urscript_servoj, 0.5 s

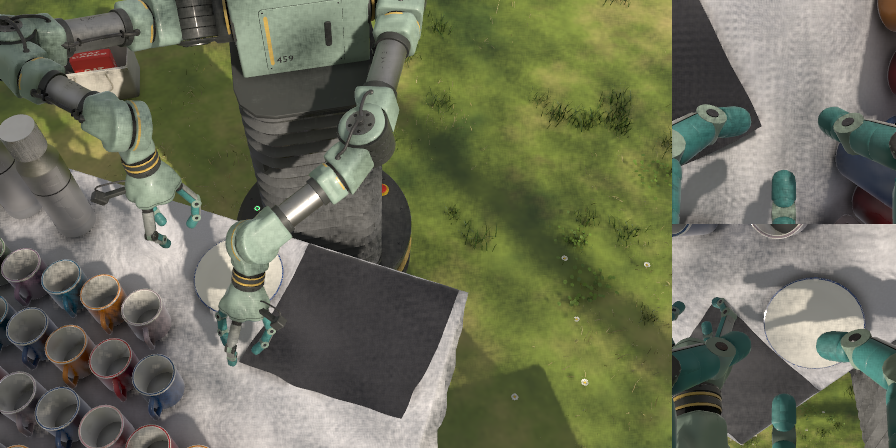R joints 131 56 -123 114 -101 89 46, 463 -296 258, 17 6 -98, -93 35 -13, 50, tips 0 -33 147, 28 16 147, -29 17 147. L joints 84 -17 -104 46 -122 59 35, 632 -217 68, 44 -28 -85, 81 -30 51, 51, tips 0 34 147, 29 -17 147, -29 -17 147. Torso joints 277. Camera 1193 -54 1278, -56 4 -83, 15 99 -5
servoj([2.2828, 0.9760, -2.1474, 1.9969, -1.7624, 1.5488, 0.7985]) # right
rq_move(165) # right
set_thumb([0.000, -0.033, 0.147]) # right
set_index([0.028, 0.016, 0.147]) # right
set_middle([-0.029, 0.017, 0.147]) # right
servoj([1.4577, -0.3004, -1.8207, 0.8046, -2.1332, 1.0373, 0.6108]) # left
rq_move(163) # left
set_thumb([0.000, 0.034, 0.147]) # left
set_index([0.029, -0.017, 0.147]) # left
set_middle([-0.029, -0.017, 0.147]) # left
set_torso([0.277])

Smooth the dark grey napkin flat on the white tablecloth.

servoj([2.2831, 0.9775, -2.1477, 1.9971, -1.7627, 1.5488, 0.7974]) # right
set_index([0.029, 0.016, 0.147]) # right
servoj([1.5835, -0.0376, -1.8388, 1.1023, -2.1111, 1.1527, 0.6371]) # left
rq_move(112) # left
set_thumb([0.000, 0.048, 0.147]) # left
set_index([0.041, -0.024, 0.147]) # left
set_middle([-0.041, -0.024, 0.147]) # left
